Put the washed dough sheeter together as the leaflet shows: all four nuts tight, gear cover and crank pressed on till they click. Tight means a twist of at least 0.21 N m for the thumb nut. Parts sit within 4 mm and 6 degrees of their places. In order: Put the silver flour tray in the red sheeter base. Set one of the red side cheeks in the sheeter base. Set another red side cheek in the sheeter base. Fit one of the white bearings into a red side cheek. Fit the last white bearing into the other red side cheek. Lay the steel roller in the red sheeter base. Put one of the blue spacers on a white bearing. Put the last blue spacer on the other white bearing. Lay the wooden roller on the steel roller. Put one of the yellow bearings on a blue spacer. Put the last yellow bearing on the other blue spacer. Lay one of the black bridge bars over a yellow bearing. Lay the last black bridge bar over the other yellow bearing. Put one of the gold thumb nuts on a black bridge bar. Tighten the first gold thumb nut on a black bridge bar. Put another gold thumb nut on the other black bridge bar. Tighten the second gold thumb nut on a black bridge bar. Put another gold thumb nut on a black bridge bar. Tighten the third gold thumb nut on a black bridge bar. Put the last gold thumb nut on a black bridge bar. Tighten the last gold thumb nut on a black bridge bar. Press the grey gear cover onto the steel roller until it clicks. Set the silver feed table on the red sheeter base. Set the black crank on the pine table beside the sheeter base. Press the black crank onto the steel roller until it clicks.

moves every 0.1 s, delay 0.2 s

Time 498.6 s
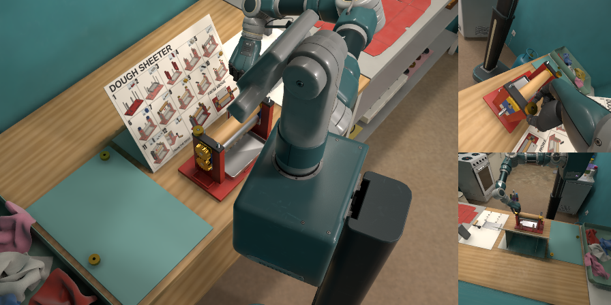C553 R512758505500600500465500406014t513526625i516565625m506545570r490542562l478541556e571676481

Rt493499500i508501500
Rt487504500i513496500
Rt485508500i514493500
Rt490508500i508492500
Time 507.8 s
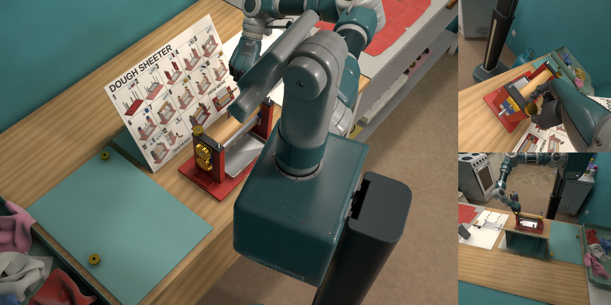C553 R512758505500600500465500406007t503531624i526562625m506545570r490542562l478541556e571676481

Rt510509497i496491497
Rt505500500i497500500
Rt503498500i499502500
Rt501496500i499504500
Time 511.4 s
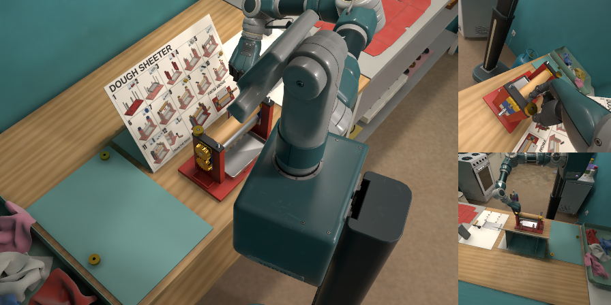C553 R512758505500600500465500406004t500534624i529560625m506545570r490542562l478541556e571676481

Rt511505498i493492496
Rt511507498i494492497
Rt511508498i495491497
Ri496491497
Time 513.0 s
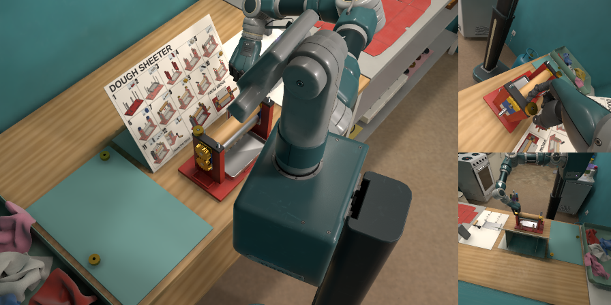C553 R512758505500600500465500406006t498532624i532560624m506545570r490542562l478541556e571676481

Ri494493497
Rt510505499i494493497
Rt511505498i494493496
Rt511506498i493492496
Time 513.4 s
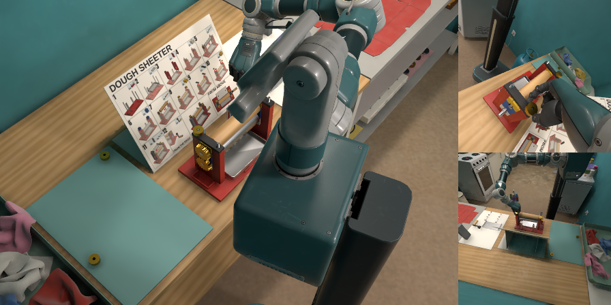C553 R512758505500600500465500406005t501532624i529561625m506545570r490542562l478541556e571676481

Rt511507498i493492497
Rt510508498i493491497
Rt509509497i495491497
Rt507510497
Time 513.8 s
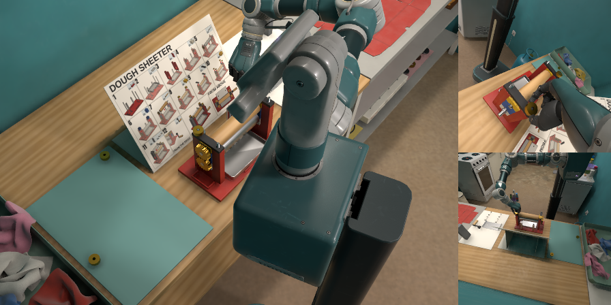C553 R512758505500600500465500406011t508528624i522564625m506545570r490542562l478541556e571676481

Rt502498500i498501500
Rt501495500i500504500
Rt499496500i501504500
Rt493498500i506502500
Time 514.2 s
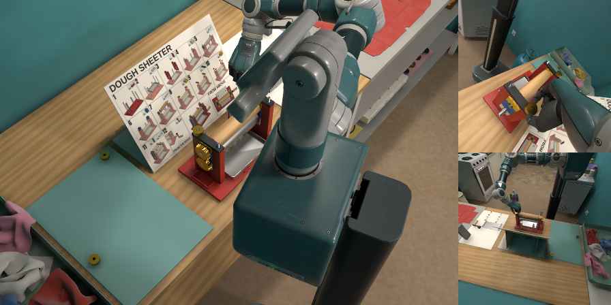C553 R512758505500600500465500406014t515527624i515565624m506545570r490542562l478541556e571676481

Rt487503500i512497500
Rt485507500i514493500
Rt489509499i510492499
Rt498509500i503492499
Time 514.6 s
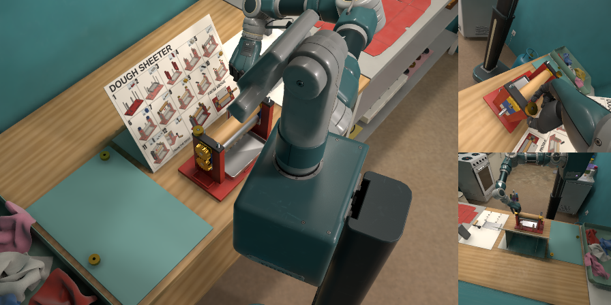C553 R512758505500600500465501406018t508523624i522568625m506545570r490542562l478541556e571676481

Rt505510499i497491498
Rt508510499i494490497
Rt508505500i494492498
Rt508504500i494493498
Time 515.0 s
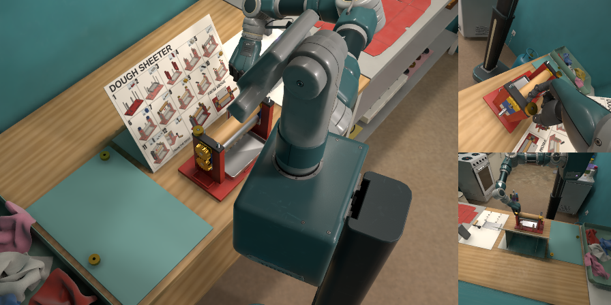C553 R512758505500600500465500406003t500534624i531559624m506545570r490542562l478541556e571676481

Rt509504500i494494498
Rt510505499i494494497
Rt511506498i494494497
Rt511506498i493493497
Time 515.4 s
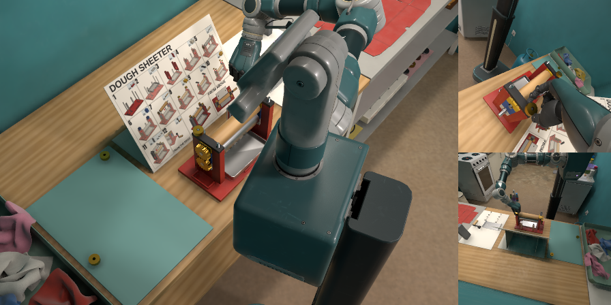C553 R512758505500600500465500406005t502532624i527560625m506545570r490542562l478541556e571676481

Rt511507498i494492497
Rt510509498i495492497
Ri497491497
Rt504500499i497501499
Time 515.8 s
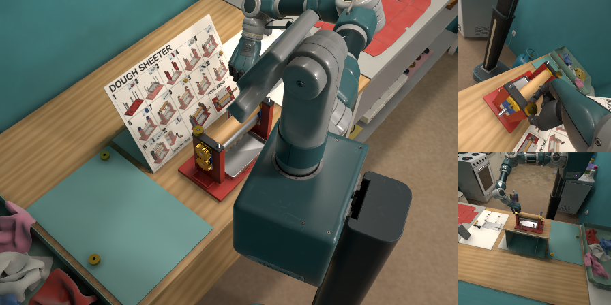C553 R512758505500600500465500406012t509528625i520564625m506545570r490542562l478541556e571676481

Rt502496499i498504499
Rt501496499i499504499
Rt496497500i504503500
Rt490501500i510499500
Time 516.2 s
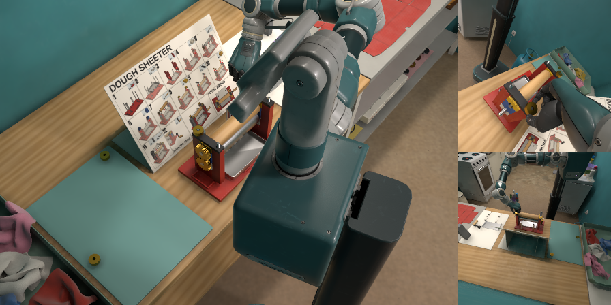C553 R512758505500600500465500406016t514525624i515566624m506545570r490542562l478541556e571676481

Rt485506500i514495500
Rt487508500i513492500
Rt494508500i506492500
Rt502509500i498491499
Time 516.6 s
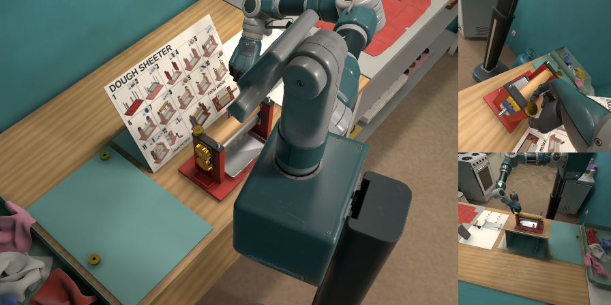C553 R512758505500600500465501406016t504525624i525567624m506545570r490542562l478541556e571676481

Rt508511499i494490498
Rt509507500i494492498
Rt508505500
Rt509505499i495493497
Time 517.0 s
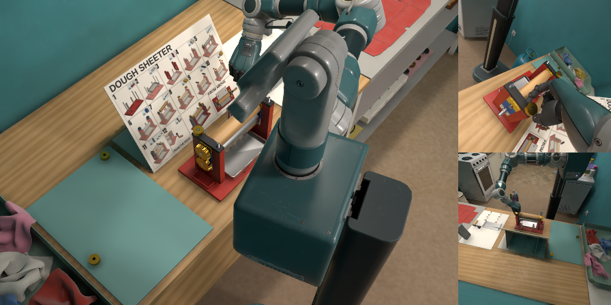C553 R512758505500600500465500406003t500534624i530559624m506545570r490542562l478541556e571676481

Rt509505499i494494497
Rt510505498i493494497
Rt511506498i493494497
Rt512507498i494493497
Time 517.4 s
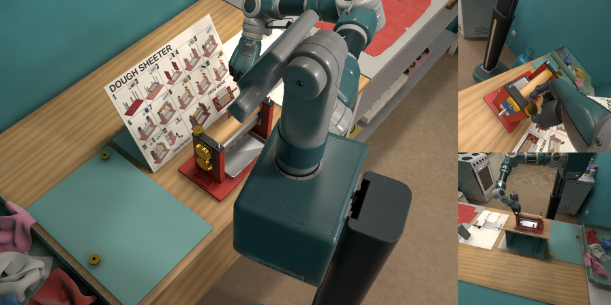C553 R512758505500600500465500406006t503532624i527560624m506545570r490542562l478541556e571676481

Rt511508498i494492497
Rt510510497
Rt504500500i496500500
Rt502498500i498502500
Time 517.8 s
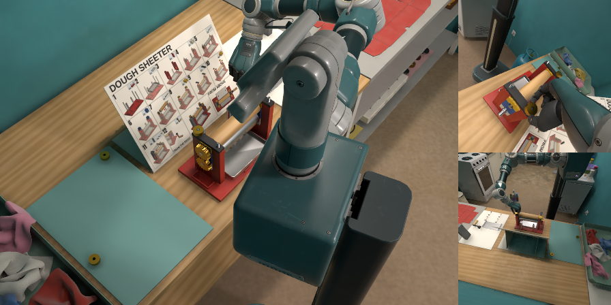C553 R512758505500600500465500406013t510527625i519564624m506545570r490542562l478541556e571676481

Rt501497500i499504500
Rt499497499i502503499
Rt493500500i508501500
Rt487504500i513497500
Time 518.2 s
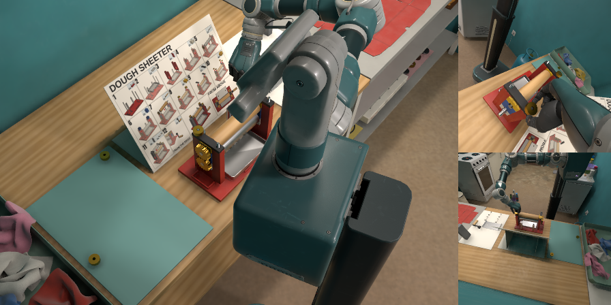C553 R512758505500600500465500406017t514524625i515567624m506545570r490542562l478541556e571676481

Rt485508500i514493500
Rt491508500i509492500
Rt499509499i501492499
Rt506510499i495491498
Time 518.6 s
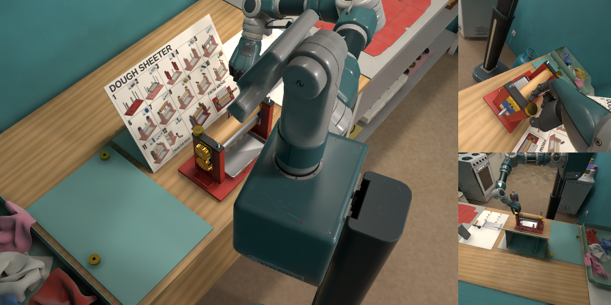C553 R512758505500600500465501406014t501526625i529565624m506545570r490542562l478541556e571676481

Rt508510499i493490497
Rt509506500i495492498
Rt509505500i495493498
Rt510505499i495493497
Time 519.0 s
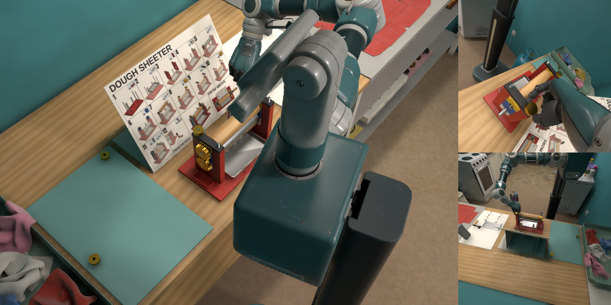C553 R512758505500600500465500406003t500534624i530559624m506545570r490542562l478541556e571676481

Rt510505499i493494497
Rt511506498i493494496
Rt512507498i493493497
Rt512508498i494492497
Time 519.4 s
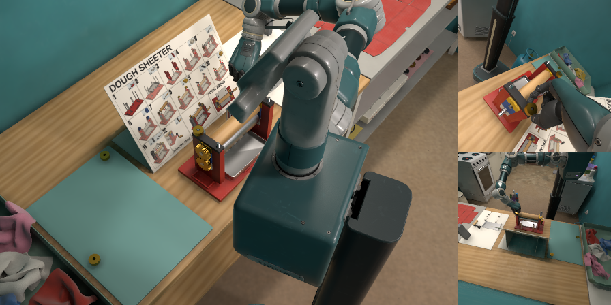C553 R512758505500600500465500406007t503531624i526561625m506545570r490542562l478541556e571676481

Rt511509497i495491497
hold
Rt504499500i498501500
Rt501496500i499504500
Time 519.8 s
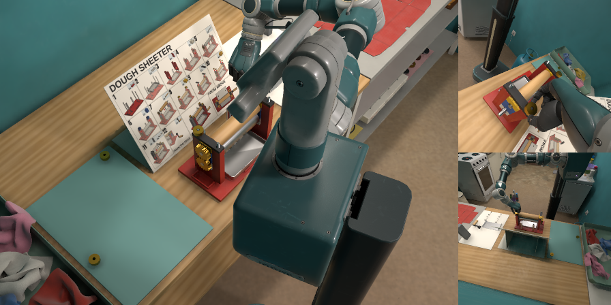C553 R512758505500600500465500406013t511527624i517565624m506545570r490542562l478541556e571676481

Ri500504500
Rt496498500i505502500
Rt489502500i511498500
Rt485506500i515494500
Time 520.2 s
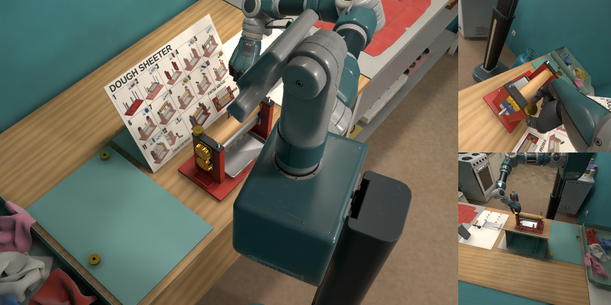C553 R512758505500600500465500406018t514523624i515568624m506545570r490542562l478541556e571675481

Rt487508500i512493500
Rt495509499i504492499
Rt504510499i497491498
Rt509511499i494490497
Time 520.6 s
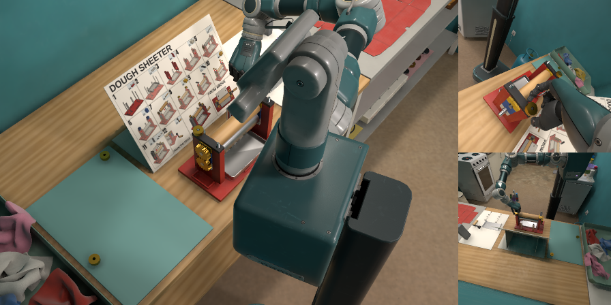C553 R512758505500600500465501406012t499527625i531563625m506545570r490542562l478541556e571676481

Rt509506500i494492498
Rt509505500
Ri494493497
Rt510505499i494493497
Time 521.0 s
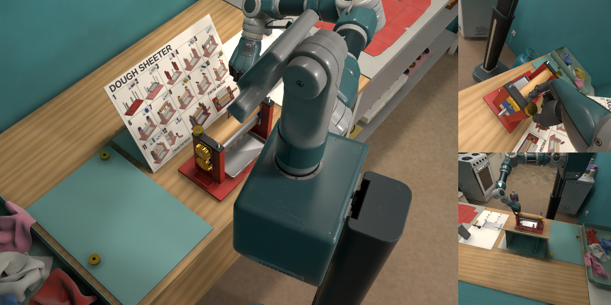C553 R512758505500600500465500406004t500534624i530560624m506545570r490542562l478541556e571676481

Rt511505499i493493497
Rt512505498i493493497
Rt512507498i493492497
Rt511508498i494491497
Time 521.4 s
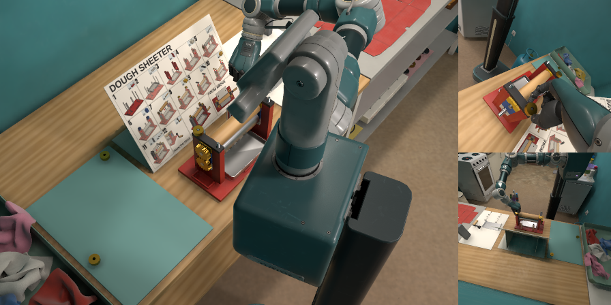C553 R512758505500600500465500406008t504531624i525563625m506545570r490542562l478541556e571676481

Rt510509498
Rt505499499i497500499
Rt503497499i499503499
Rt502495500i500504500
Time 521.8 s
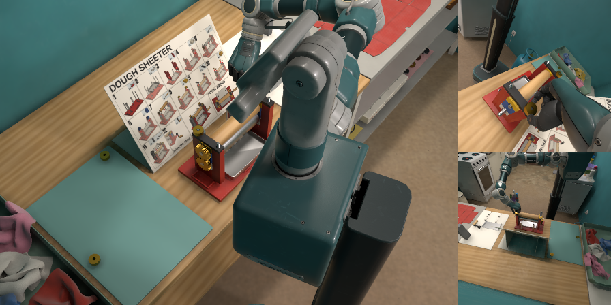C553 R511758505500600500465500406012t512527625i516565625m506545570r490542562l478541556e571676481

Rt498497500i503503500
Rt491500500i508499500
Rt486505500i513495500
Rt486508500i514492500
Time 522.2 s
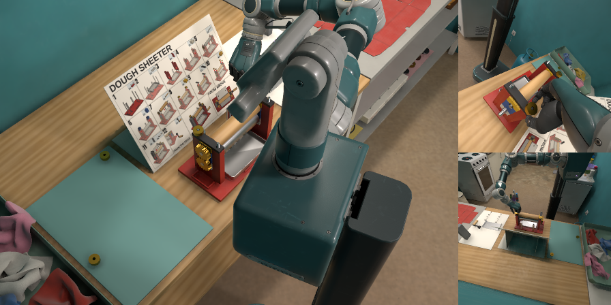C553 R512758505500600500465501406019t514523624i516569624m506545570r490542562l478541556e571675481

Rt492508500i507492500
Rt501509500i500492499
Rt507510499i495490497
Rt508510499i493490497
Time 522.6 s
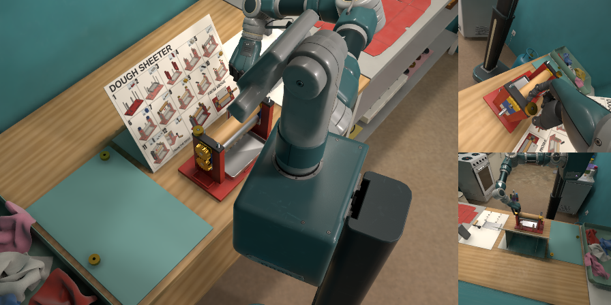C553 R512758505500600500465501406009t498529624i532562625m506545570r490542562l478541556e571676481

Rt509506500i494492498
Rt509505500
Rt510505499i494493497
Rt510505498i493493496
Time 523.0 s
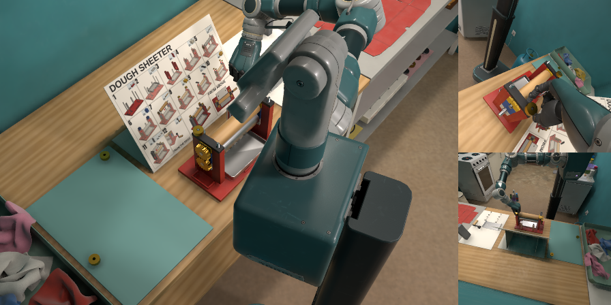C553 R512758505500600500465500406003t500534624i530560625m506545570r490542562l478541556e571676481

Rt511506498i493493496
Rt511507498i493492497
Rt510508498i494491497
Rt509509498i495491497
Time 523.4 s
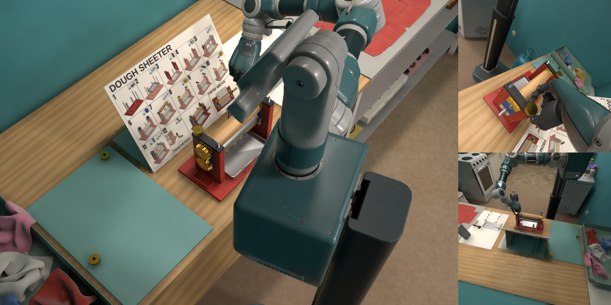C553 R512758505500600500465500406009t505530624i525563625m506545570r490542562l478541556e571676481

Rt507510497
Rt502498499i498501499
Rt501495499i499504499
R501499498t499496500i501504500
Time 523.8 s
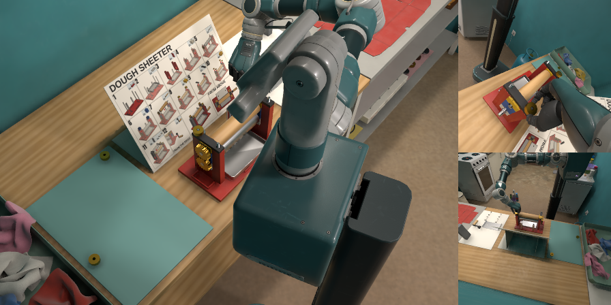C553 R512758505500600500465500406013t513527625i517565625m506545570r490542562l478541556e571676481

Rt494498500i506502500
Rt488503500i512497500
Rt485507500i514493500
Rt489509500i510492500
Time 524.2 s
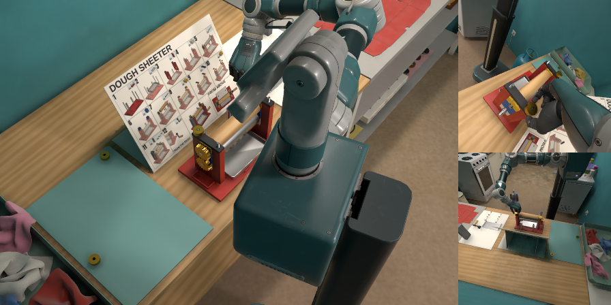C553 R512758505500600500465501406019t513523624i518569624m506545570r490542562l478541556e571675481

Rt497509500i503492499
Rt504510499i496491498
Rt508510499i493490497
Rt509505500i495493498
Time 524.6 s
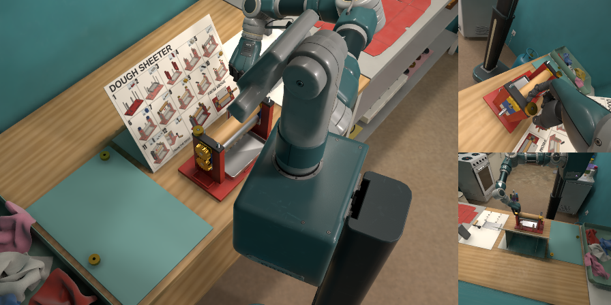C553 R512758505500600500465501406006t498531624i532560624m506545570r490542562l478541556e571676481

Ri495493498
Rt509504500i495494498
Rt510505499i494494497
Rt510505498i493494497
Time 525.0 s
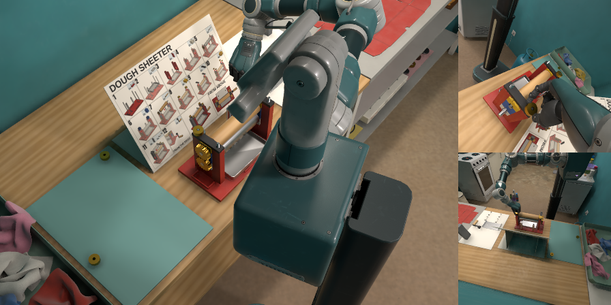C553 R512758505500600500465500406003t501534624i529559624m506545570r490542562l478541556e571676481

Rt511506498i493493497
Rt511507498i493493497
Rt511509498i495492497
Rt509510497i497491497
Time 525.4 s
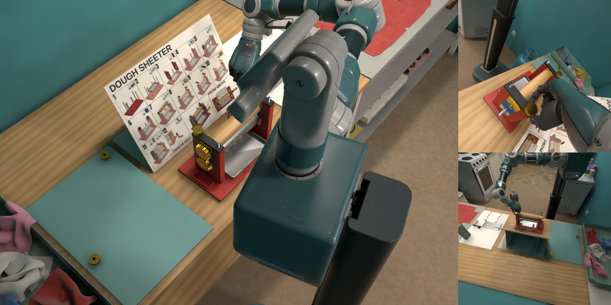C553 R512758505500600500465500406010t507529624i522563624m506545570r490542562l478541556e571676481

Rt504499500i498501500
Rt502497499i499504500
Rt501496500i500505500
Rt496498500i503503500
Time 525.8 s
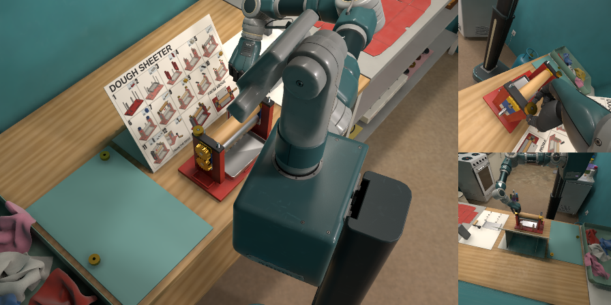C553 R512758505500600500465500406013t514527625i516564624m506545570r490542562l478541556e571676481

Rt489501500i509499500
Rt485506500i514494500
Rt487508500i513492500
Rt494508499i506492499
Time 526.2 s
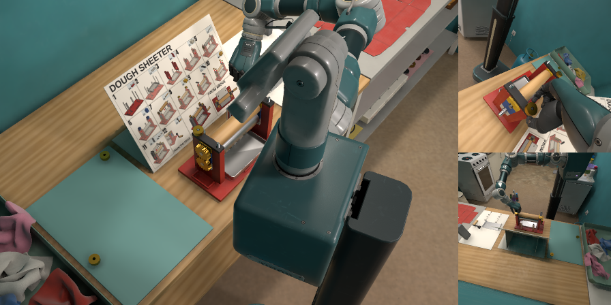C553 R512758505500600500465501406019t510523624i520569624m506545570r490542562l478541556e571676481

Rt502509499i498491498
Rt507510499i494490497
Rt509506500i494492498
Ri495493498
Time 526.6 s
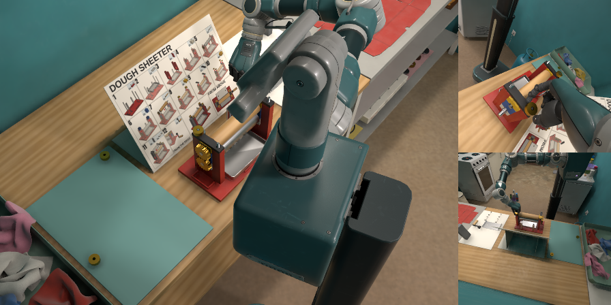C553 R512758505500600500465501406006t498532624i532560624m506545570r490542562l478541556e571676481

Rt509505500i495494498
Rt509505499i494494497
Rt511505499i494494497
Rt511506498i493494497
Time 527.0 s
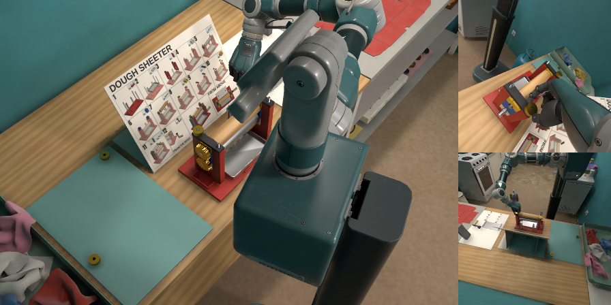C553 R512758505500600500465500406004t501533624i528560624m506545570r490542562l478541556e571676481

Rt512507498i494493497
Rt511508497i494492497
Rt510510497i496491497
Rt505500500i496500500
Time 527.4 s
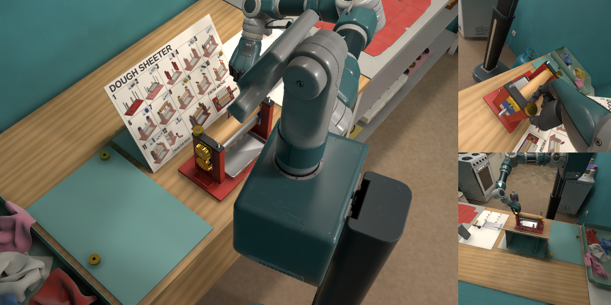C553 R512758505500600500465500406011t508528624i521564624m506545570r490542562l478541556e571676481

Rt503498500i498503500
Rt502497500i499505500
Rt499498500i502503500
Rt493500500i508501500
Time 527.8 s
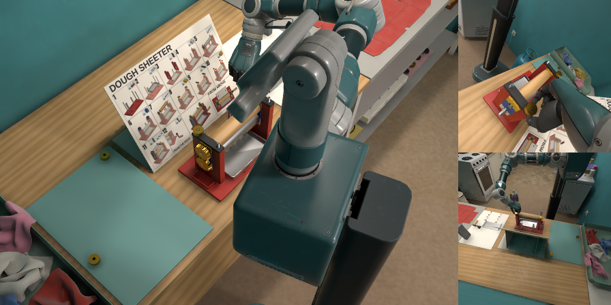C553 R512758505500600500465500406016t514525624i515566625m506545570r490542562l478541556e571676481

Rt486504500i513496500
Rt485507500i514493500
Rt490508499i508492499
Rt499509500i501492499
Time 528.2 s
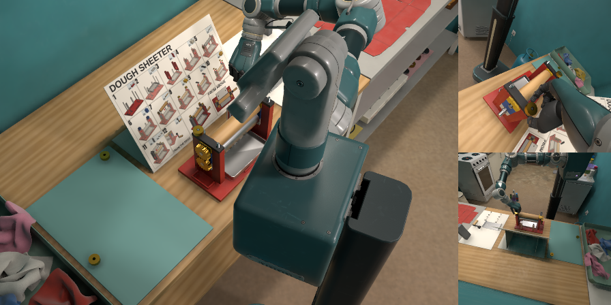C553 R512758505500600500465500406017t507524625i524568625m506545570r490542562l478541556e571676481

Rt506510499i495490498
Rt509510499i494490497
Rt509506500i495492498
Rt509505500i495493498
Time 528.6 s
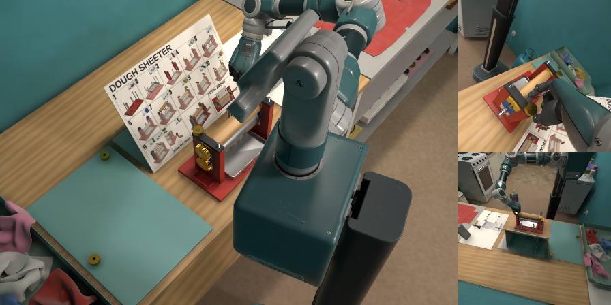C553 R512758505500600500465500406004t499533624i530559624m506545570r490542562l478541556e571676481

Rt509505499i494494497
Rt510505499i493494497
Rt511506498i493494497
Rt512507498i493493497
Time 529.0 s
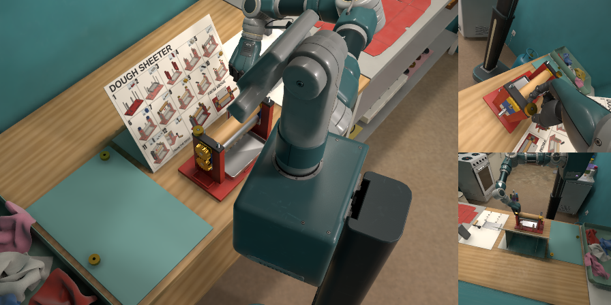C553 R512758505500600500465500406005t501532625i528560625m506545570r490542562l478541556e571676481

Rt512508498i494492497
Rt511509498i495491497
Rt509510497
Rt503499499i498501499
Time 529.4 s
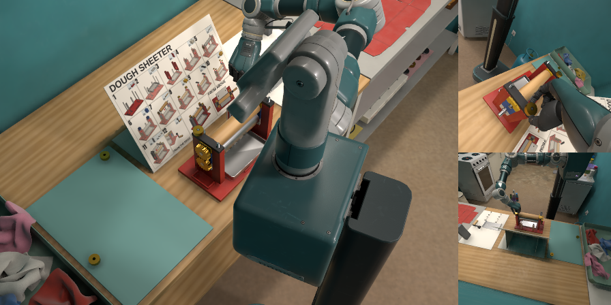C553 R512758505500600500465500406012t509527625i519564625m506545570r490542562l478541556e571676481

Rt502496499i500504499
Rt501496500i501504500
Rt496498500i505502500
Rt489502500i511498500
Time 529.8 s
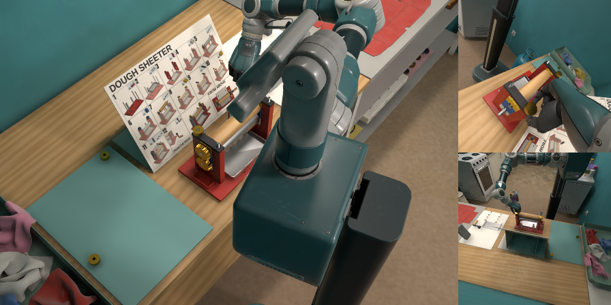C553 R512758505500600500465500406016t514524624i515566624m506545570r490542562l478541556e571676481

R500500499t485507500i514494500
Rt487508500i512493500
Rt495509500i504492500
Rt503510500i497491499
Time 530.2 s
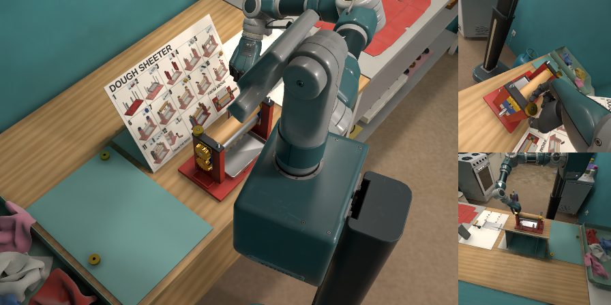C553 R512758505500600500465501406016t504525624i527566624m506545570r490542562l478541556e571676481

Rt508511499i493490497
Rt509506500
hold
Rt510505499i495492497
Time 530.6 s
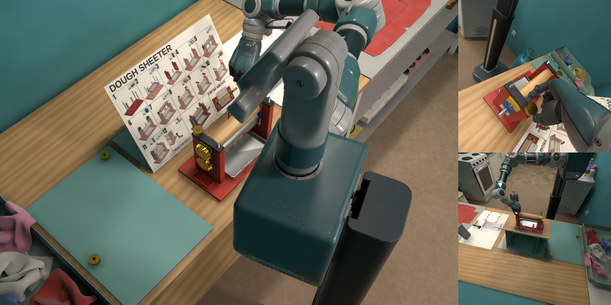C553 R512758505500600500465500406003t500534624i530560625m506545570r490542562l478541556e571676481

Rt510505499i493493497
Rt511505499i492493497
Rt512505498i493492496
Rt512507498i494492497
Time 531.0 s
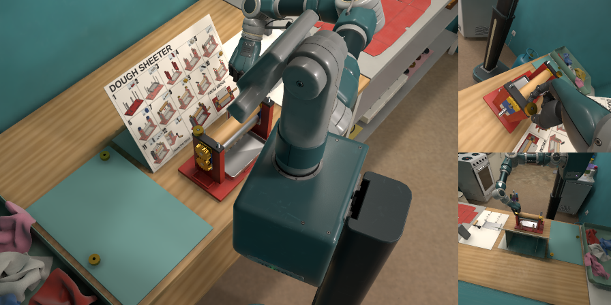C553 R512758505500600500465500406007t503531624i526562625m506545570r490542562l478541556e571676481

Rt511508498i495491497
Rt509509498i496490497
Rt504499499i497499499
Rt502496499i498502499
